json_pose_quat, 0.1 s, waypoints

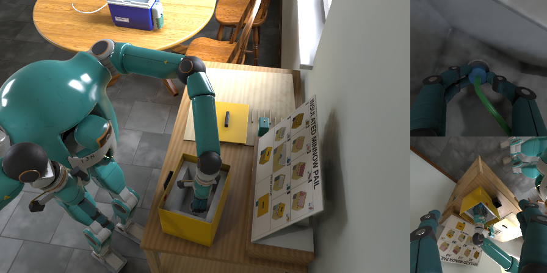R 404 -206 1223, 11 29 -95, -94 35 0, 126, tips 0 -75 146, 12 74 147, -12 74 147. L 502 76 883, -14 -11 -98, -60 80 0, 22, tips 0 20 145, 12 -18 146, -12 -20 147. Base. Camera 834 -400 1942, -34 54 -77, 84 54 0
{"right": {"position": [0.404, -0.206, 1.223], "rotation": [0.130, -0.565, 0.810, 0.090], "gripper": 0.126, "thumb": [0.000, -0.075, 0.146], "index": [0.012, 0.074, 0.147], "middle": [-0.012, 0.074, 0.147]}, "left": {"position": [0.502, 0.076, 0.883], "rotation": [0.083, 0.313, -0.946, 0.029], "gripper": 0.022, "thumb": [0.000, 0.020, 0.145], "index": [0.012, -0.018, 0.146], "middle": [-0.012, -0.020, 0.147]}, "base": [0.000, 0.000, 0.000]}

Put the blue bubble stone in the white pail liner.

{"right": {"position": [0.403, -0.206, 1.223]}, "left": {"position": [0.501, 0.076, 0.878], "gripper": 0.008, "thumb": [0.000, 0.008, 0.140], "index": [0.012, -0.010, 0.143], "middle": [-0.012, -0.009, 0.143]}}
